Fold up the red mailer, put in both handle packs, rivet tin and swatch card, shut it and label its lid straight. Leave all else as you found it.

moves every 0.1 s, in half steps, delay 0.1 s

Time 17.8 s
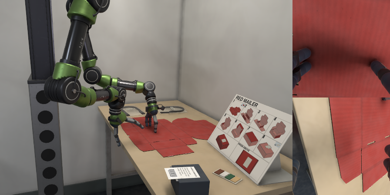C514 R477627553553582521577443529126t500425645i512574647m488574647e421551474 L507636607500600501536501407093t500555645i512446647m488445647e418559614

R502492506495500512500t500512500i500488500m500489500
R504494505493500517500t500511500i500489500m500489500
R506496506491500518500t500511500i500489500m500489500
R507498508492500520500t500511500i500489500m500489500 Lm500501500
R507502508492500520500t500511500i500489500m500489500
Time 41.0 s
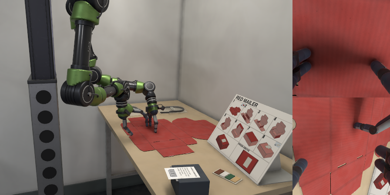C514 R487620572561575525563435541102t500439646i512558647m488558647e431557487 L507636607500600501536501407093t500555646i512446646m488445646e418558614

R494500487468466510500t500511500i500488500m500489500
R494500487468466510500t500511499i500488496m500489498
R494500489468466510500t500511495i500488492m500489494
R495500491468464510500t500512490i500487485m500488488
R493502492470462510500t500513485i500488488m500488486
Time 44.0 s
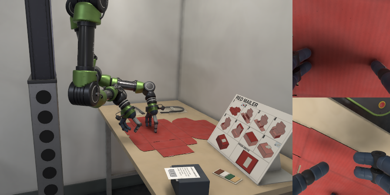C514 R479628567518598507416512553033t500474630i512525630m488524630e436558491 L507636607500600501536501407093t500556646i512446647m488446647e418558614

R498512507491452499500 Li500501500
R498512507491452499500
R499512504491452499500 Lt500501500
R500512506493452498500 Lt500500499
R500514506493452498500 Lt500500499
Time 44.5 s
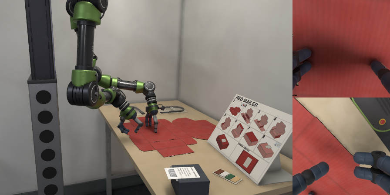C514 R479631569517598506403515520033t500474630i512525630m488524630e435557487 L507636607500600501536501407093t500556645i512446646m488446647e418558614

R502516506492452496500 Lt500499500
R502516506492452496500 Lt500500501
R501516508492452496500
R501516508492452496500
R501516508492454496500 Lm500502501
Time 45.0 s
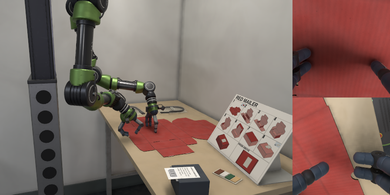C514 R479634570517598506402517489033t500474630i512525630m488524630e435557484 L507636607500600501536501407093t500555645i512446646m488445647e418558614

R502514506495462497500
R502510506496470499500
R501506504497482499500 Li500502501
hold
hold
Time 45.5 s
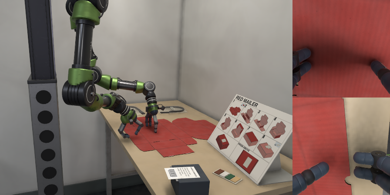C514 R479636571517598506408518466033t500474630i512525630m488524630e433556483 L507636607500600501536501407093t500555646i512446647m488445647e418558614

hold
hold
R501508502
R503514501
R503522501 Lm500502500
R502522499
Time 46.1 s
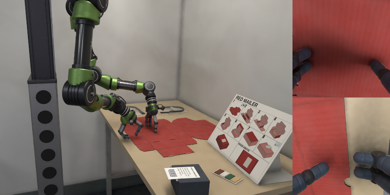C514 R479637571517598506408518465033t500474630i512525630m488524630e433556483 L507636607500600501536501407093t500555646i512446647m488446647e418558614

R500518500
R500510500
R500508500
R500506500i500500501m500501501 Lm500503501
R500504500
Ri500501502 Lt500499500
R502502499500500500500m500502502
hold
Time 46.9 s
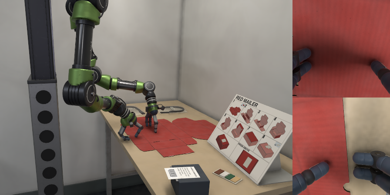C514 R479640571517598506408518465032t500474630i512524630m488523630e433556484 L507636607500600501536501407093t500556645i512446647m488446646e418558614

Ri500502502m500502502
R500504500m500502502
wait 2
R503504501
Rm500503502
R507502502i500502502
R508502504
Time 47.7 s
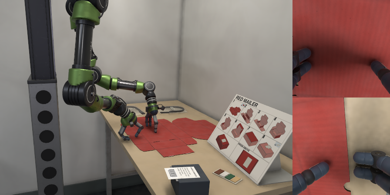C514 R479639571516598506408518465033t500474630i512525631m488524631e433556484 L507636607500600501536501407093t500555645i512446647m488445647e418558614

R509504503m500502501
R509504503
R509504501
R509504501
R507502502i500499500m500499500 Lm500504501
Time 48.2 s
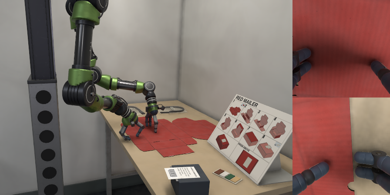C514 R481639572516598506408518465035t500474630i512526631m488526631e433557485 L507636607500600501536501407093t500555645i512446647m488445647e418558614

hold
R503504501 Lt500499501
Rm500499500
Rm500499500
Rm500499500
Ri500500499m500499500
hold
Li500502500
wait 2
R503502501
Lt500498500
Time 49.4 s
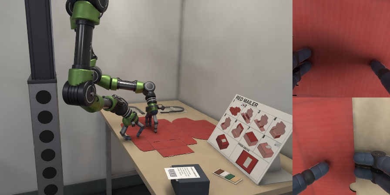C514 R481639572517598506408518465033t500474630i512525630m488525631e433557485 L507636607500600501536501407093t500556646i512446646m488446647e418558614

R505504503
Rm500499500
R505504503
R505504503i500499501
hold
R505502503
hold
Rm500497501
Ri500498501
Li500502501
Rm500496500
Ri500497500
hold
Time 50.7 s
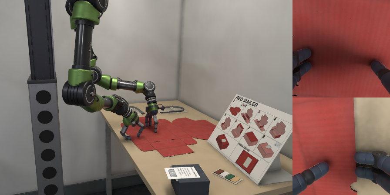C514 R482639572516598506408518465034t500474630i512526631m488526631e433557486 L507636607500600501536501407093t500555645i512446647m488446647e418558614

Lt500498500
R503500501500500500500i500497500m500495499
R505498503i500496500 Lm500505501
R507496502
R508492504
R506490504i500497499 Lt500498501
R504488505m500495498 L494518500
R504488505i500496498
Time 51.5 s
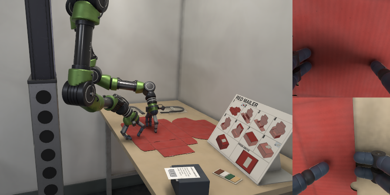C514 R482638572516598506408517465034t500474630i512525632m488525632e432557485 L507636607500600501536501407092t500555645i512446647m488446647e418558614

R506486504
R506486504
R506486504i500496497m500495497
R506486504
R506486504m500494497
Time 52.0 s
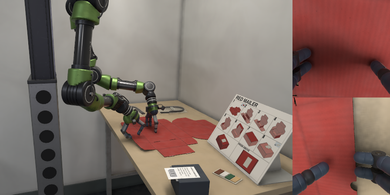C514 R482636572516598506408517465034t500474630i512525631m488525631e432556485 L507636607500600501536501407092t500555646i512446647m488446647e418558614

R506488504m500495498
Ri500502501m500502501
Rm500504502 L494516500
Lt500499501
hold
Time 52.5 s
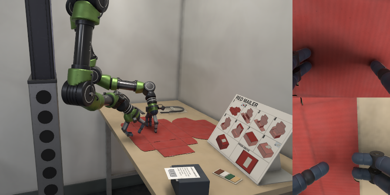C514 R483634572516598506408518465031t500474630i512523630m488522630e432556485 L507636607500600501536501407092t500555646i512446647m488446647e418558614

Lm500504501
Lt500499500
Li500502500
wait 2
L500504500t500504500i500497500m500500501
L499508498t500514500i500487500m500489501
L501506497t500523499i500478500m500480501
L503504497t500517499i500484500m500478499
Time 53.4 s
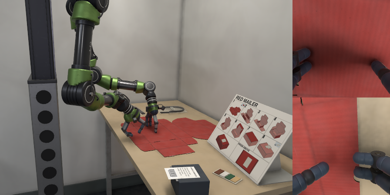C514 R483634572516598506408518465033t500474630i512524630m488524631e432556485 L508636607499600501536501407105t500563646i512438647m488444648e419558614

L504502499497502499500m500479496
L508496498m500493498
L509496495m500501500
L510498493t500499500
L510502493m500504501
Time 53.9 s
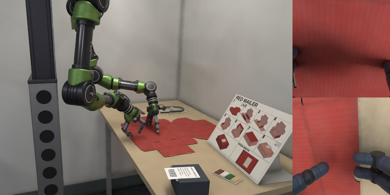C514 R483634573516598506408517465033t500474630i512524630m488524631e432556485 L509636606500600500535500406126t500576645i512426647m488422646e420558614

L510504493
L509506495
L507508496
hold
Lt500500501m500502501
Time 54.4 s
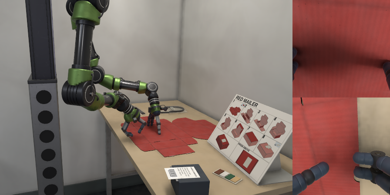C514 R483634572516598506408518465033t500474630i512524630m488524631e432556485 L511636605500600500535500406126t500575645i512425646m488424646e422558614

Lm500503501
Li500503501
Lm500504501
Li500504501
L499508498
L499510498m500504501
L497512499t500499500m500504502
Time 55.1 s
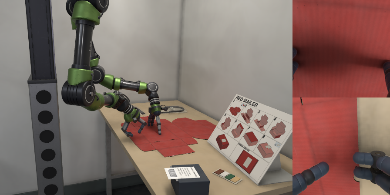C514 R483634573516598506408518465033t500474630i512524630m488524631e432556485 L512636605500600500535500406126t500576646i512425646m488425646e423557614

L497510499i500504502
L497508499
Li500505502m500505502
Li500505502
L497506499498500501500t500499500
Li500505502m500505502
L497508499
Lt500498501i500506503
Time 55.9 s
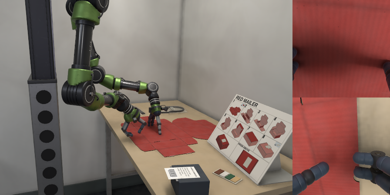C514 R483634572516598506408518465033t500474630i512524630m488524631e432556485 L512636605500600500535500406126t500576645i512425646m488425646e423557614

Lm500506503
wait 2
Li500507502m500506502 B496500500
B486500500
B471500500
Lm500506502 B456500500
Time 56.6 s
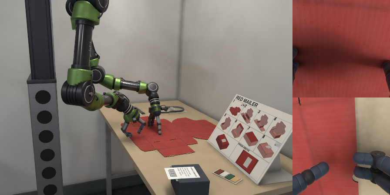C514 R481635572516599506408517465033t500474630i512524630m488524631e427556483 L510636604500600500535500406126t500575645i512426647m488426647e418557612

Lm500506502 B445500500
B440500500
B440500500
B445500500
Lt500498501i500503501m500503501 B455500500
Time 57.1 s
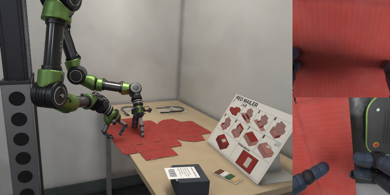C514 R455634562517598507408518465033t500474630i512524630m488524631e404556474 L484636594500600500535500406126t500575645i512428647m488428647e395558604

Li500502501m500502501 B469500500
B484500500
Li500501501m500501500
hold
Li500501501
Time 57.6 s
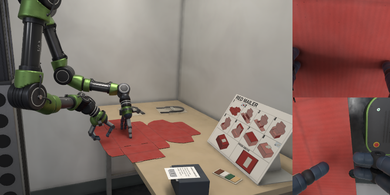C514 R442634557517598507408518465033t500474630i512524630m488524631e391556469 L470636589500600500535500406126t500574646i512428647m488428647e382557599

Lm500501501
Lt500499501i500502501m500501501
hold
Li500502500
hold
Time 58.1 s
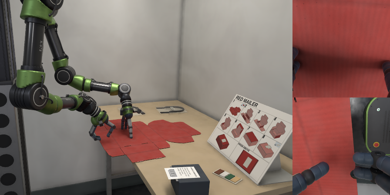C514 R442634557516598506408518465033t500474630i512524630m488524631e391556469 L471636589500600500535500406126t500575646i512426647m488427647e382557599

hold
Lt500499500m500501500
Li500501500m500501500
Lt500500499m500500499
Rt500499500i500502501m500502500 L500500500500500500500m500500501
R499496496501500497500t500490503i500510504m500510503 Lm500500501
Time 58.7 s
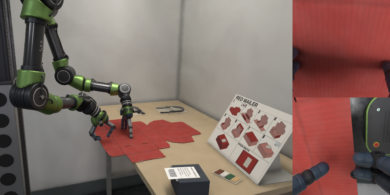C514 R442634557516598506408518465033t500474630i512524630m488524631e391556469 L471636589500600500535500406126t500575645i512426646m488427646e382557599

R496492489502498493500t500484511i500516512m500516512 Li500501501
R495488478506498486500t500486511i500514511 L498500501
R494486468508496479500i500509507
R496486461510496474500 Lm500500499
R499492456512496471500t500499501
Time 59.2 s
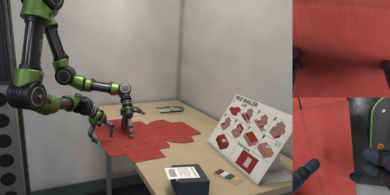C514 R442632553524597509410526465065t500458641i512541642m488540642e391555465 L471636589500600500536500407126t500575645i512427647m488426647e382557599

R503498457513496469500
R506506458513496469500 Lt500500501
R509516463512498467500
R510524467513500469500 Li500500501
R514528477510500474500 Li500499500
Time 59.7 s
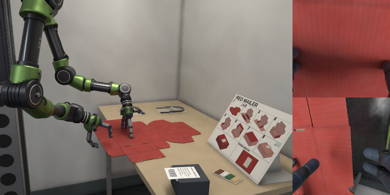C514 R444634544547586519420550467066t500458642i512541642m488540643e394551454 L471636589500600500535500407126t500575646i512426647m488426646e382557599

R519528488507500483500
R527522500
R532514509501500497500
R531504513
R525500513 Lt500500499
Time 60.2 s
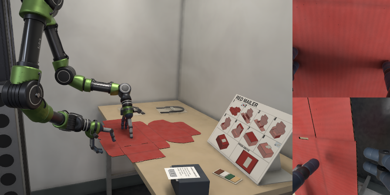C514 R449638544553582522424557468066t500458642i512541642m488540643e392552457 L471636589500600500535500406126t500575646i512426647m488426646e382557599

R517498507 Li500500499
hold
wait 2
Lm500500501
hold
hold
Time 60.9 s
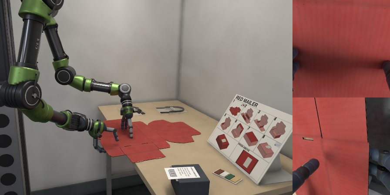C514 R452638545553582522424557468066t500458642i512541642m488540643e389553459 L471636589500600500535500406126t500575645i512426646m488426646e382557599

hold
R496498501 Lt500500501
hold
Li500500501
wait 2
R501494502 Lm500500499
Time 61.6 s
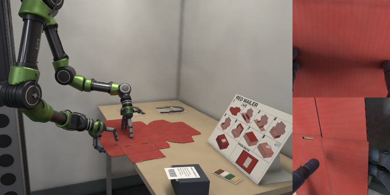C514 R452638545553582522424557468066t500458642i512541642m488540643e389553459 L471636589500600500535500406126t500575646i512426647m488426647e382557599

R503486501
R503476501
R503470501
R501466502 Lt500500499
R501462502 Li500500499
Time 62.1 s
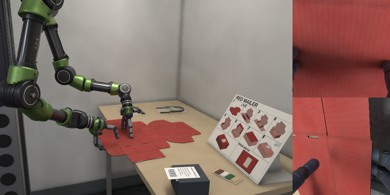C514 R453634545553582522424557468067t500458642i512542642m488541643e388552458 L471636589500600500535500406126t500575646i512426647m488426646e382557599

R503462503
R505462503 Li500501500m500500501
R508462506i500498501 Lm500501501
R510462505
R513470506
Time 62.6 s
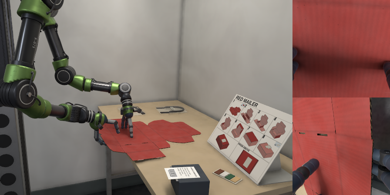C514 R454626546553582522424557468069t500458642i512544643m488543643e386551456 L472635589500600500536500407126t500576645i512425646m488425646e382557599

R510476505i500496500 Lt500499501m500502501
Ri500495499m500496499
Ri500494499m500495499
R501496504m500494499
Ri500494499m500494499 Li500501501
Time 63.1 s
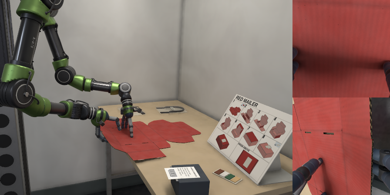C514 R456623546553582522424557468068t500458642i512543643m488543643e384551456 L472635589500600500536500407126t500576645i512426646m488425646e382557599

Ri500494499 Lm500502501
Ri500494499m500494499 Li500502501
Ri500494499
Ri500494499m500494500 Lm500503501
Ri500494499m500494500 Lt500498501
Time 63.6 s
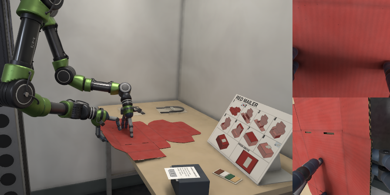C514 R456623546553582522424557468067t500458642i512541642m488542642e384551456 L472635589500600500536500407126t500576645i512426647m488425646e382557599

Rm500494500
Li500501500m500503502
hold
hold
Ri500495500
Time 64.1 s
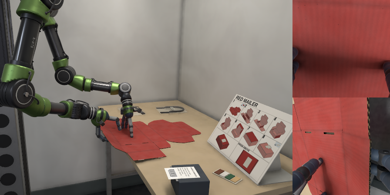C514 R456623546553582522424557468066t500458642i512541642m488541643e384551456 L472635589500600500536500407126t500575645i512426647m488425647e382557599

Lt500498501
L494514502
L494516500
L494518500
Lm500504500
Rm500496500 L494516502
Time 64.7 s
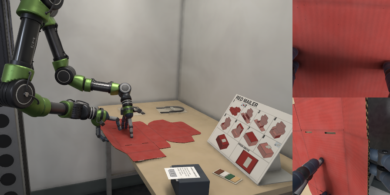C514 R456623547553582522424557468065t500458642i512540643m488540643e384551456 L472636589500600500536500407126t500575646i512426646m488425647e383557599

Ri500496500 L494516502
L496518501t500497501
Ri500496500 Li500500501m500504502
Ri500497499m500497499
Li500501501
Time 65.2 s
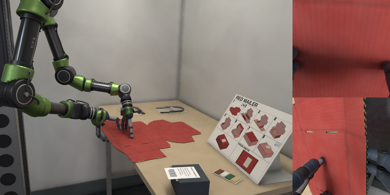C514 R456623547553582522425557468066t500458642i512540643m488540643e385551456 L472636589500600500536500407126t500575645i512426646m488426646e383557599

L494516502
hold
Lm500504502
Li500502500
R501496502
R506490504m500497499 L494518502m500505502
R513484506i500498499 Li500502501
R522478510m500497499
R527474512
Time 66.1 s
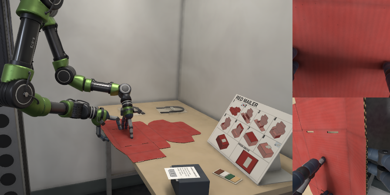C514 R457622547553582522424557468067t500458642i512541643m488541643e383551457 L472637589500600500536500407126t500575645i512425646m488425646e383557599

R532474515 L494520502
R535476516i500496500
R537480517 Li500503501
R539486517i500495500m500495500 Lm500506503
R540492519
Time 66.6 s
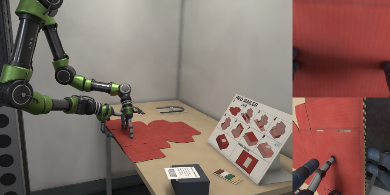C514 R463617550553582522424557468067t500458642i512542642m488542642e381553462 L472637589500600500536500407126t500575645i512425646m488425646e383557599

R540496519m500494500 Li500503502
R540500519 Lt500497502
R537502517
R532504515 Lm500506502
R523506512
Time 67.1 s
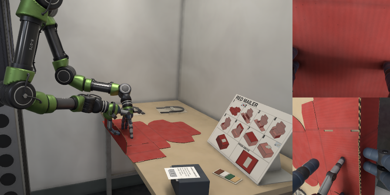C514 R470617553553582522424557468066t500458642i512540642m488540642e381554468 L472636589500600500536500407126t500576646i512426647m488426647e383557599

hold
R508504504 Lt500496501i500503501
Ri500498500m500496500
hold
R503502501m500497500 Li500503501m500506502
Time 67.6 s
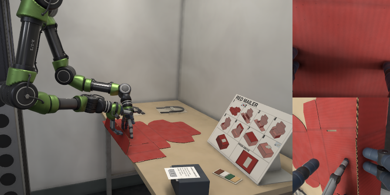C514 R473617554553582522424557468065t500458642i512540642m488540642e382555470 L472636589500600501536500407126t500575645i512426647m488426647e383557599

hold
hold
R496500499i500499501 Lm500506502
R488498495
R478498490i500499500
R471500488 Li500504501
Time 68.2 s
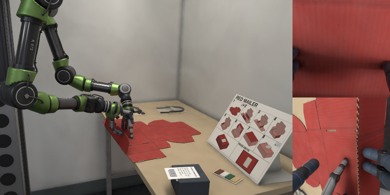C514 R472617553553582522424557468066t500458642i512540643m488540643e382555469 L472637589500600501536501407126t500576645i512426646m488426646e383557599

R464502486m500498500 Lt500495502
R463504484
R469504487i500501500
R476506491m500499500
Li500504502m500507503
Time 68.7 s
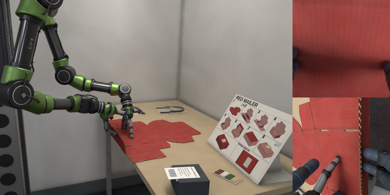C514 R464617550553582522424557468065t500458642i512540643m488540643e381553462 L472637589500600500536500407126t500575645i512426646m488425646e383557599

hold
R498502501m500499500
R500502500m500500499
Rm500501500
hold
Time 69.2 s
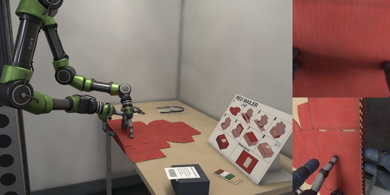C514 R464617550553582522424557468066t500458642i512541643m488540642e381553462 L472637589500600500536500407126t500575645i512426646m488425646e383557599

Li500505502
hold
Rm500499500
Lm500508502
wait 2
Lm500508503
hold
R503502503
hold
Lt500495503
hold
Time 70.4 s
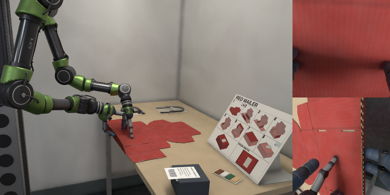C514 R464617550553582522424557468067t500458642i512541643m488541643e381553462 L472637589500600501536500407126t500575645i512426646m488426646e383557599

Lm500508504
Lt500494502
Li500505502
R505500503
R510500505
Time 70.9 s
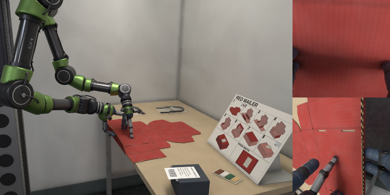C514 R464617550553582522424557468067t500458642i512541643m488541643e381553462 L472636589500600500536500407126t500575646i512426647m488426647e383557599

R513498506m500498501
R514498506 Lm500508502
R517498507
R517498507m500498500
R517500507
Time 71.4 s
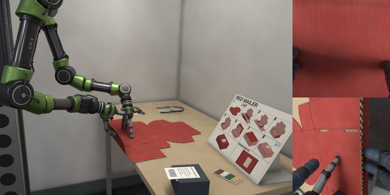C514 R466617551553582522424557468067t500458642i512541643m488541643e381553464 L472636589500600500536500407126t500575646i512426647m488426647e383557599

R515500508
R517500507
R517500507m500498499
R517500507i500499500
R515502508
